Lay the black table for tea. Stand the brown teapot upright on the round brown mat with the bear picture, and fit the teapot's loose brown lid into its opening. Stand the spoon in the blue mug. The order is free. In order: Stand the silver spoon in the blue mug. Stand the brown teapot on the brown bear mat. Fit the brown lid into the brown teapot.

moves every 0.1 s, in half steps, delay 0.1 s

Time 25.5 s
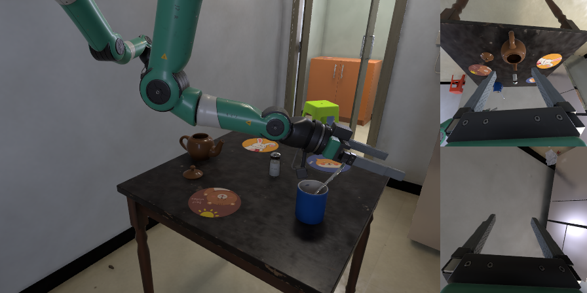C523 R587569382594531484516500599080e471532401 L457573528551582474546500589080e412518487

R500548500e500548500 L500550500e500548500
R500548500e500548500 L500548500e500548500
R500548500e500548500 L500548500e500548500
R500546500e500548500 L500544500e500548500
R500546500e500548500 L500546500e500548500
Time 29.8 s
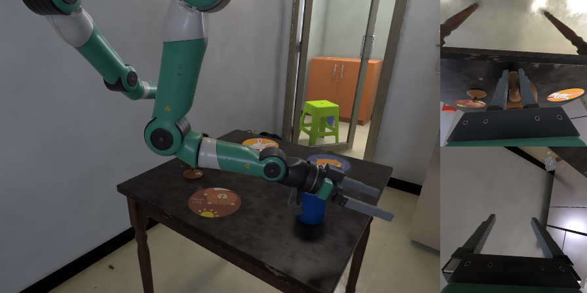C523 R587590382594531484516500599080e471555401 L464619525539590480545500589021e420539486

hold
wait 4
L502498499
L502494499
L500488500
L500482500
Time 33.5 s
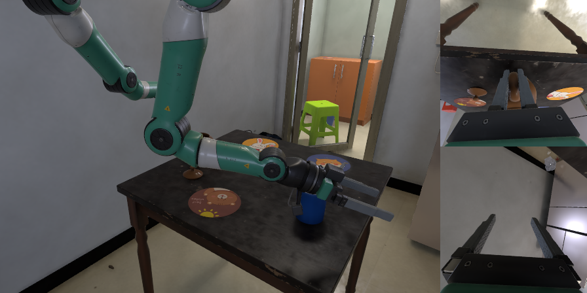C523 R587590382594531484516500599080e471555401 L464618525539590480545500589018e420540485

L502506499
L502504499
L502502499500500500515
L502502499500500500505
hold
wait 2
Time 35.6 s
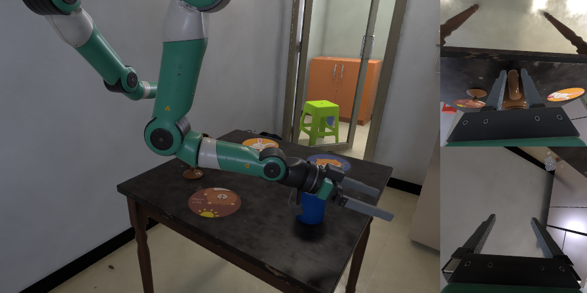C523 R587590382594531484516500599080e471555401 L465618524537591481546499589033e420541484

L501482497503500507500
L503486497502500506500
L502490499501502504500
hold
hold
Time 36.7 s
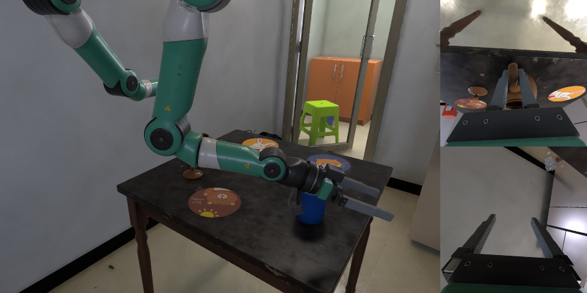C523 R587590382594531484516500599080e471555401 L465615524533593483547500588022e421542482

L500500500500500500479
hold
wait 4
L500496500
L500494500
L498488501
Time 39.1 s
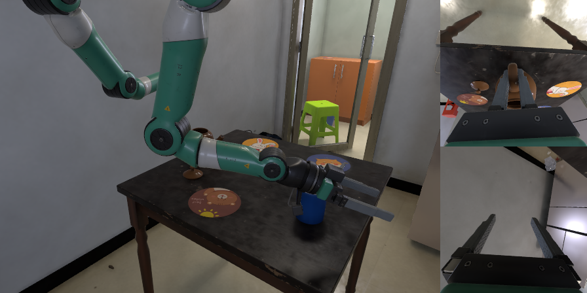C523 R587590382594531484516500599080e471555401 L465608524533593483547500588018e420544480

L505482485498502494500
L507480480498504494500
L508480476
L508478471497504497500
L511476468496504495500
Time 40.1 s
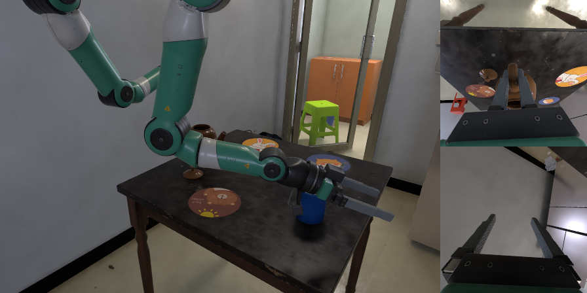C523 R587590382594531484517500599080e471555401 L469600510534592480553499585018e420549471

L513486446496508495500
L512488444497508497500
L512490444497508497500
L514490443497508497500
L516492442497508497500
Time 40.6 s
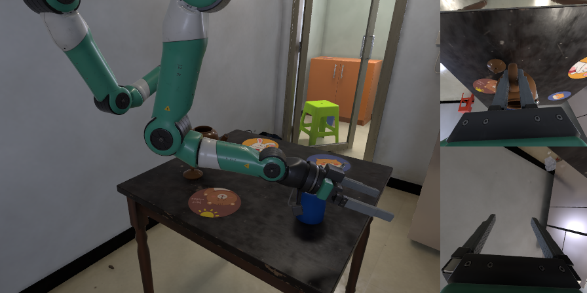C523 R587590382594531484517500599080e471555401 L472598497532592477558500582018e419552463

L514494443499510496500
L514496443499510496500
L515498445497508497500
L517500444497508497500
L516502442497508497500
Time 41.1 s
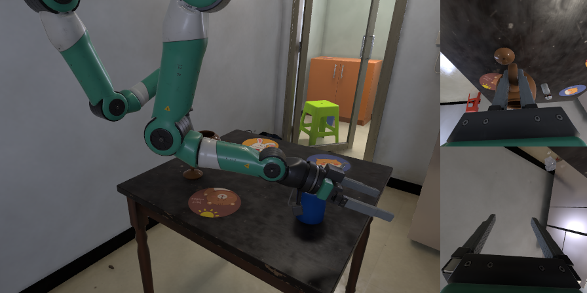C523 R587590382594531484517500599080e471555401 L475598484531592475563500578018e418555456

L513504441497510497500
L512506442497508497500
L514506443497508497500
L515508445497508497500
L515510445497508497500
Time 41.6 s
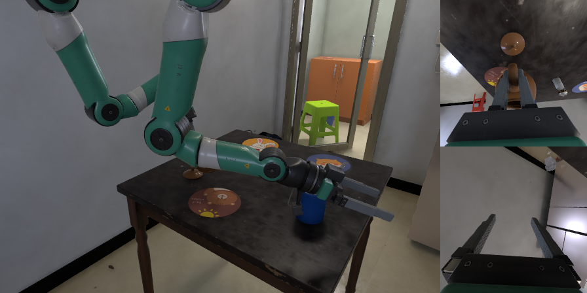C523 R587590382594531484517500599080e471555401 L478600471529592474568500574018e416556451

L513512446497508497500
L514514447497508497500
L515516449497508497500
L514518454497506497500
L511516457497506497500
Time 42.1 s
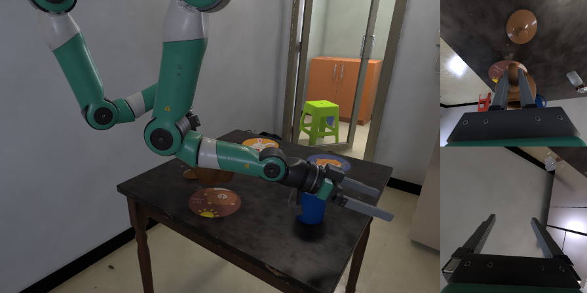C523 R587590382594531484517500599080e471555401 L482604459527592472572500569018e415557446

L509514462497506497500
L509514469497506497500
L507514474
L506512478497504497500
L505510481
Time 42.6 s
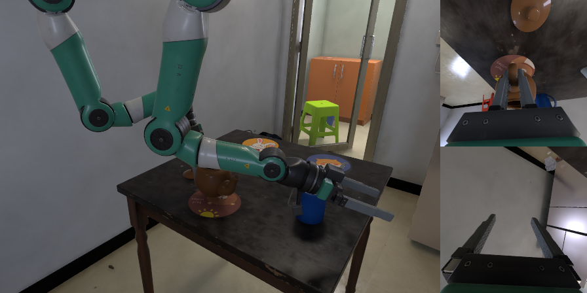C523 R587590382594531484517500599080e471555401 L484608451526592471575500566018e414557445

L505506485
L505502490
L502500495
hold
hold
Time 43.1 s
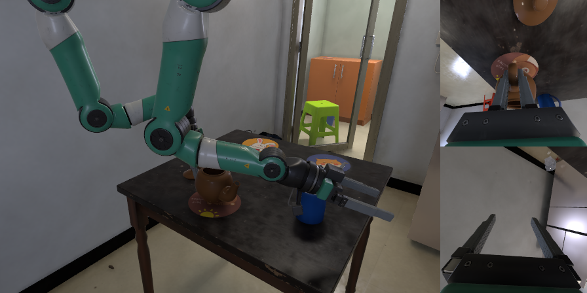C523 R587590382594531484516500599080e471555401 L484610449526592470576500565018e414557444

hold
L500498500
L502500499
L502504499
L502506499
L502508499
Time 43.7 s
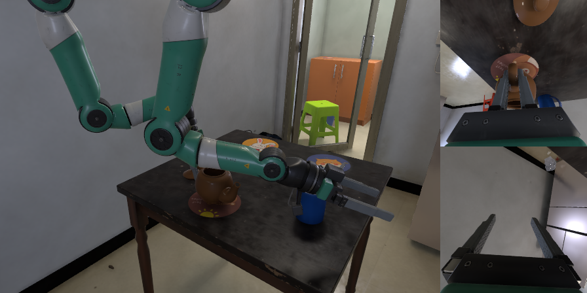C523 R587590382594531484516500599080e471555401 L484611449526592470576500566018e414557444

L500508500
L500508500
L499508498
L500506500
L500504500
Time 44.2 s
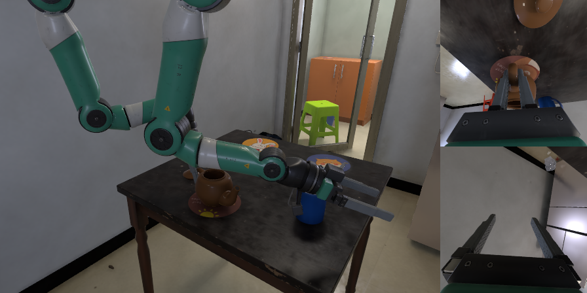C523 R587590382594531484516500599080e471555401 L484614449526592470576500565018e413557444

hold
hold
hold
L502502499503500501514
L502502499503500501505
hold
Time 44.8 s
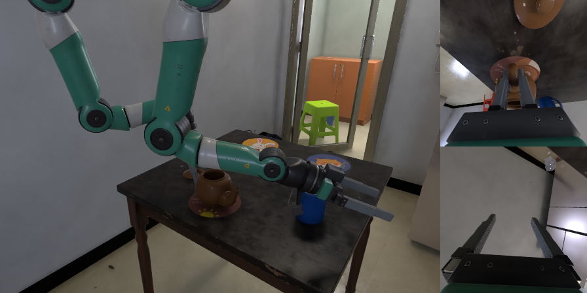C523 R587590383594531484516500599080e471555401 L484614449526592470576500565018e414557444

hold
L499500498500500500510
hold
hold
hold
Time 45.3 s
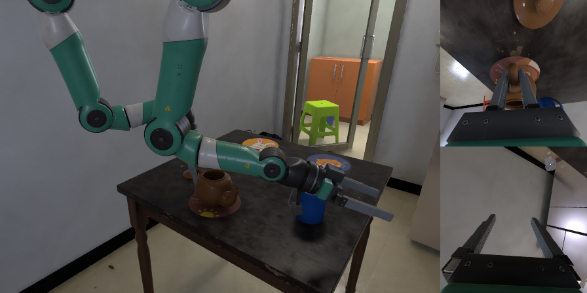C523 R587590382594531484516500599080e471555401 L484614449526592470576500565032e414557444

hold
hold
L500500500500500500512
hold
hold
hold
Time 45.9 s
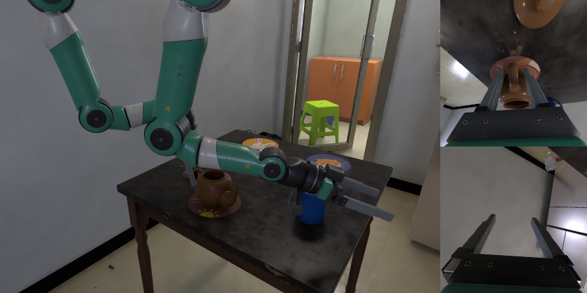C523 R587590382594531484516500599080e471555401 L484614449526592470576500565045e414557444

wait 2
L499498503
L495494504
L491488510
L488482513497500499500
L486478518
L483476522
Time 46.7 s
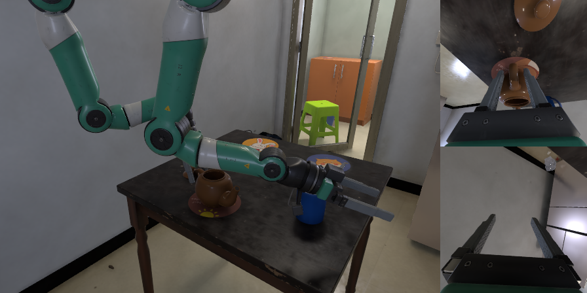C523 R587590382594531484516500599080e471555401 L483611451527591469576500565045e413557444

L479472528499500498500
L476472531
L476476533497498499500
L479482534497496499500
L480490536497494499500
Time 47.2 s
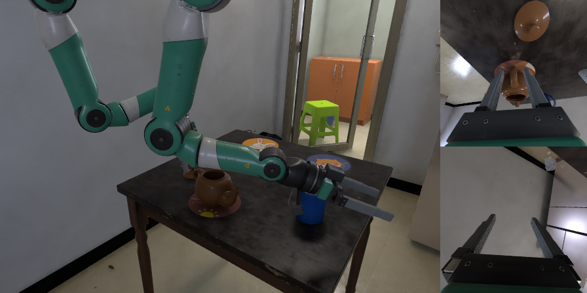C523 R587590382594531484516500599080e471555401 L478606458528591469575500566045e411557445

L480498538499492498500
L481504540500490500500
L484506543500488500500
L487506544500484500500
L490508545500482500500
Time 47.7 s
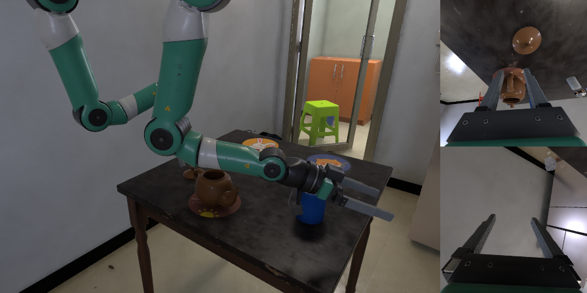C523 R587590382594531484516500599080e471555401 L474606467532590470569500572045e410557446

L492508546500482500500
L496510545500482500500
L498510539500482500500
L500508532500484500500
L499508526500488500500
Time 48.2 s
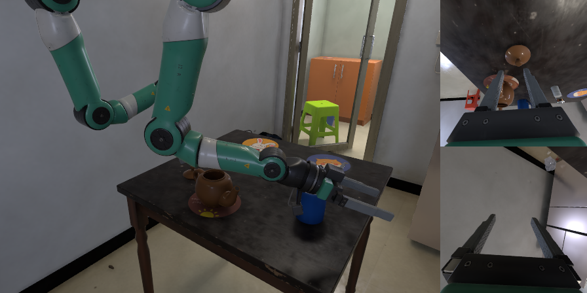C523 R587590382594531484516500599080e471555401 L472608476536590474558500581045e411557449

L499506520500492500500
hold
hold
hold
L502502499
L502506499500500500496
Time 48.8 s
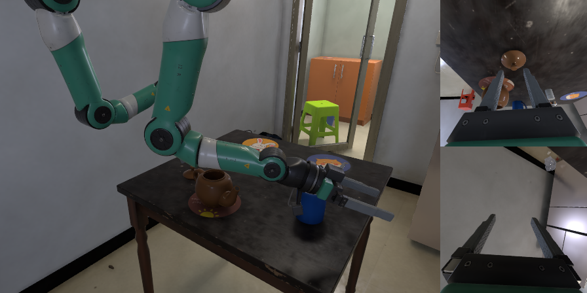C523 R587590382594531484516500599080e471555401 L472609479537590475555500583045e411557449

L504510499
L505514496500500500494
L507518495
L507520497502498499496
L507522497
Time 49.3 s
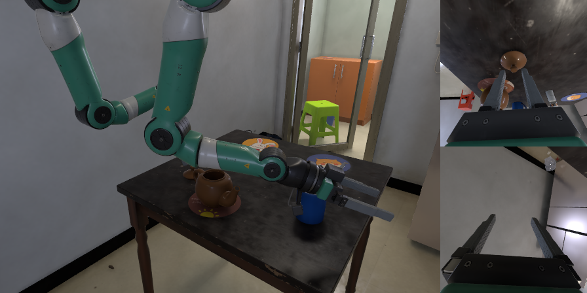C523 R587590382594531484516500599080e471555401 L474612478537590476555500583033e411557449

L507520497
L509520494500500500500
L507516497
L506514498
L504510499
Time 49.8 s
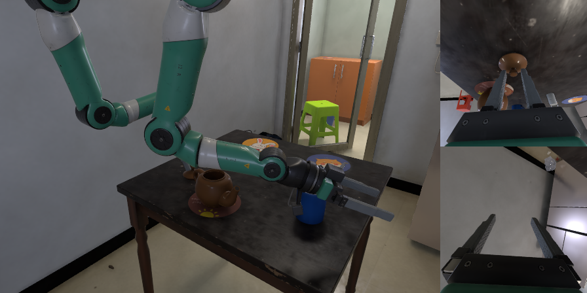C523 R587590382594531484516500599080e471555401 L475616477537590476555500584033e411557449

hold
hold
hold
L500500500500500500490
hold
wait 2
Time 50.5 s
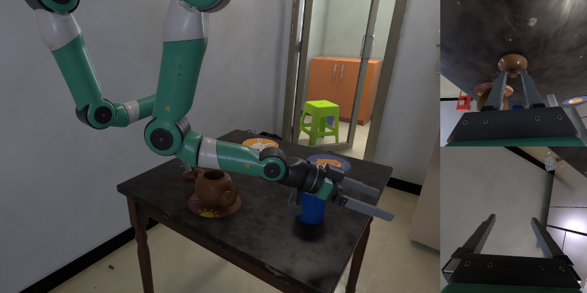C523 R587590382594531484516500599080e471555401 L476617477537590476555500584023e412557449

hold
hold
L500500500500500500478
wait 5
L501494502
L501490502
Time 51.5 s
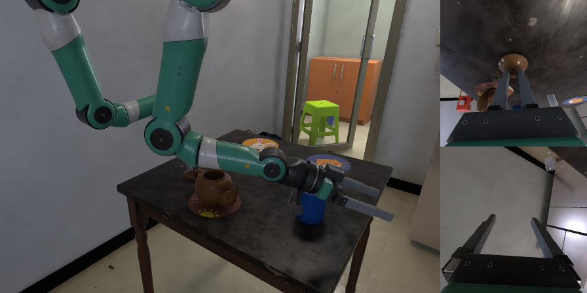C523 R587590382594531484516500599080e471555401 L476617477537590476555500584019e412557449

L501482502
L502478499
L501470497
L501462497500498500500
L499454498
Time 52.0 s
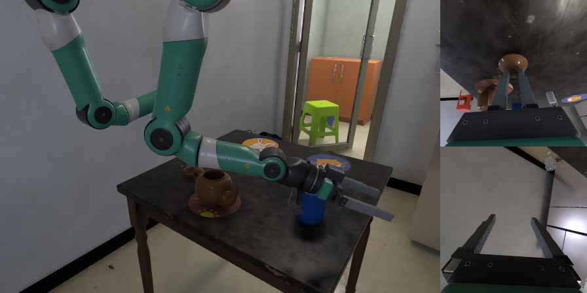C523 R587590382594531484516500599080e471555401 L476612477537590476555500584019e411557449

L501450497
L505444496498498501500
L508440493
L508442488500496500500
L511448483
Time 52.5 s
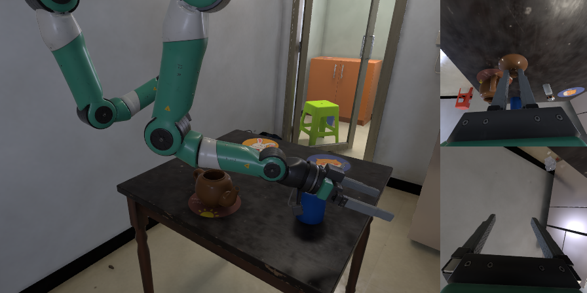C523 R587590382594531484516500599080e471555401 L477600476537590477553500585019e413557450

L512458476
L516468470497502499500
L520476462498504501500
L520478453498506501500
L520480447500508500500
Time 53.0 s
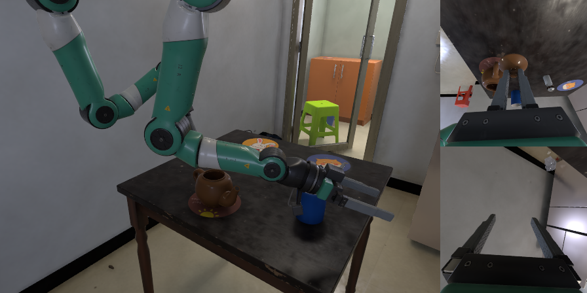C523 R587590382594531484517500599080e471555401 L480592470537590477553500585019e414557449

L521484443499510498500
L523490444499512498500
L524496446497512499500
L523498450498512501500
L522500451500510500500
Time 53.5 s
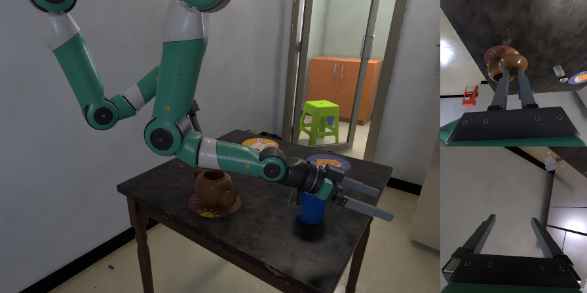C523 R587590382594531484517500599080e471555401 L485589457535590474560500580019e416557447

L522500451500510500500
L521502449499510498500
L522504451499512498500
L522506453499512498500
L519506456498512501500
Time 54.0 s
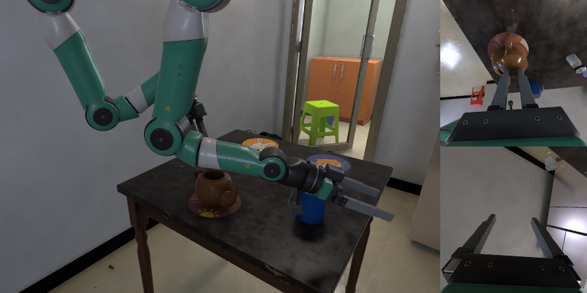C523 R587590382594531484517500599080e471555401 L490590446533590471566499575019e418556445

L519506460498510501500
L515504468500508500500
L513504473500506500500
L510504481500504500500
L508504486500504500500
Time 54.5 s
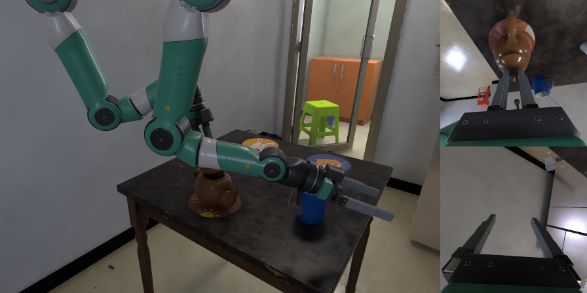C523 R587590382594531484517500599080e471555401 L494591438531590469571500570019e421556444

L506502493
hold
hold
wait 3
L500502500
hold
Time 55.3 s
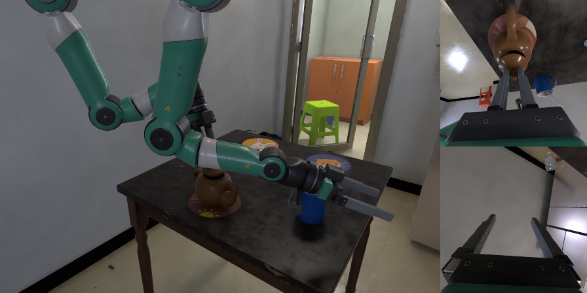C523 R587590382594531484516500599080e471555401 L495591437530590469572500569019e422556444

L500504500
L500506500
L500508500
L500510500
L500510500
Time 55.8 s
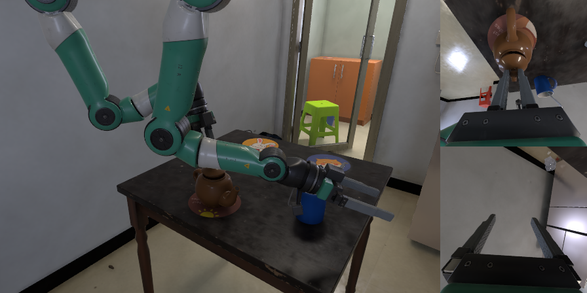C523 R587590382594531484516500599080e471555401 L495593437530590468572500569019e421556444

L500510500
L501510502
L501510502
L500508500
L500508500
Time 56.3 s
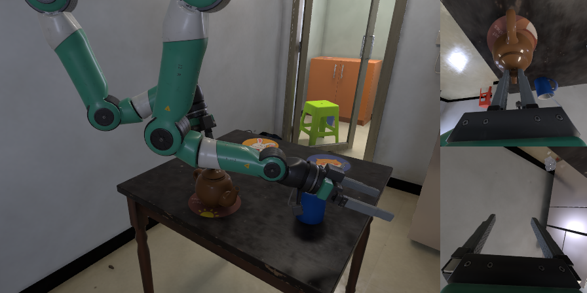C523 R587590382594531484516500599080e471555401 L495595437530590468572500569019e421556444

hold
hold
L500504500500500500500
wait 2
L500502500500500500515
L500502500500500500513
hold
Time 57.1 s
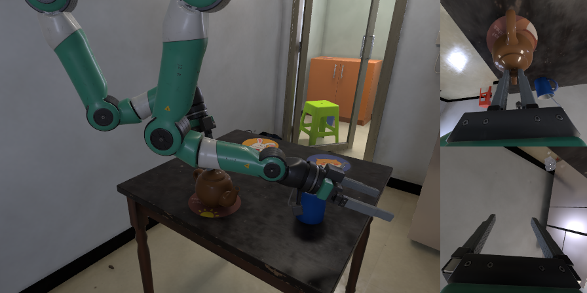C523 R587590382594531484516500599080e471555401 L495596437531590468572500569019e420556444

L500500500500500500520
hold
hold
hold
L500498500500500500508
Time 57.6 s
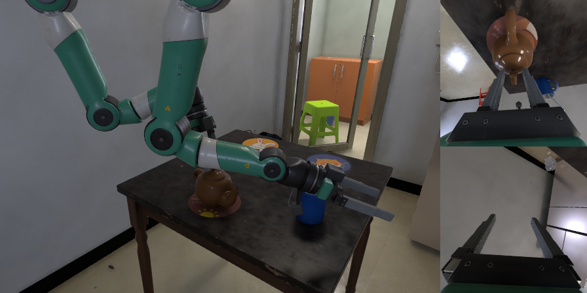C523 R587590382594531484516500599080e471555401 L495596437531590468572500569040e420556444

L498492501
L495482504500498500508
L492468507500496500500
L490460513500494500508
L486462518500492500500
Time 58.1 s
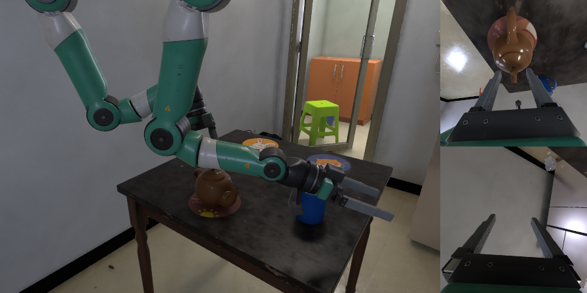C523 R587590382594531484516500599080e471555401 L494592438531590469571500570062e420556444

L484472525500490500508
L482480531500486500500
L482484537498484501508
L483486545498480501500
L486490553499478498500
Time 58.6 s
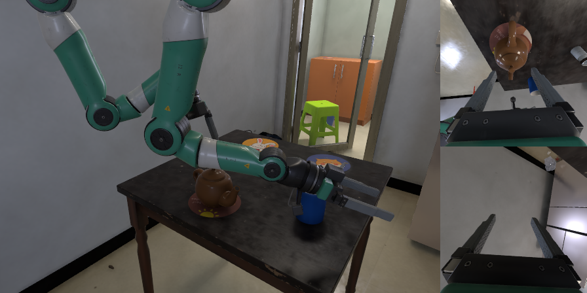C523 R587590382594531484516500599080e471555401 L490586444534590472564500577080e418556445

L491492559499476498500
L495492564499474498500
L500492571499472496500
L499494575499468496500
L498496578499466496500
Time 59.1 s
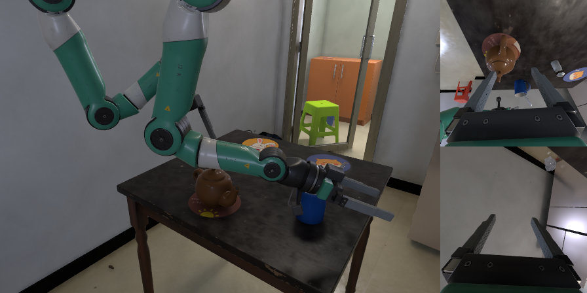C523 R587590382594531485516500599080e471555401 L488584459541588478547500588080e417556448

L498498578499466496500
L501498573500470496500
L499498563501472497500
L499498548501478497500
L500498534499484498500
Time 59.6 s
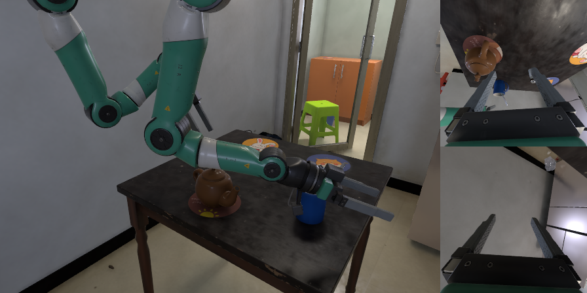C523 R587590383594531485516500599080e471555401 L488583475548587488525500597080e416556450

hold
hold
L501500502
hold
hold
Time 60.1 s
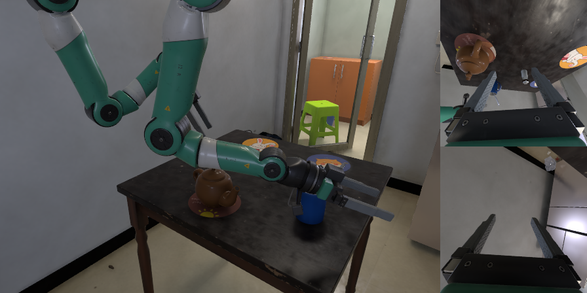C523 R587590382594531484516500599080e471555401 L488583478549586490520500598080e417556451

hold
hold
hold
hold
hold
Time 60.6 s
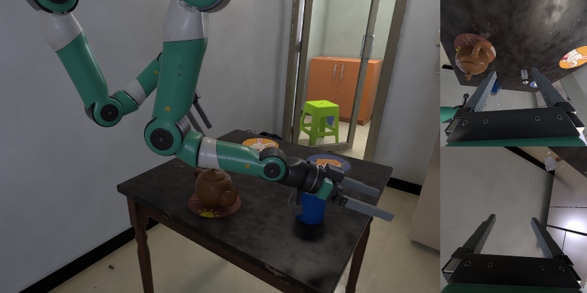C523 R587590382594531484516500599080e471555401 L488583478549586490520500598080e417556451

done
